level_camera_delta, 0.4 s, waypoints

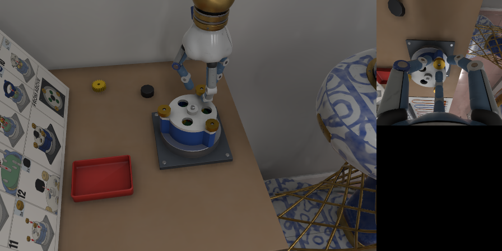R 52 465 512, -1 100 -1, 95 1 -30, 35, tips 0 -25 147, 22 13 146, -22 13 146. Base. Camera 565, 4 75 66, 100 -5 0

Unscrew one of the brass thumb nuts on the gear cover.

R500507500500500500500t500500500i500500500m499500500 B500500500
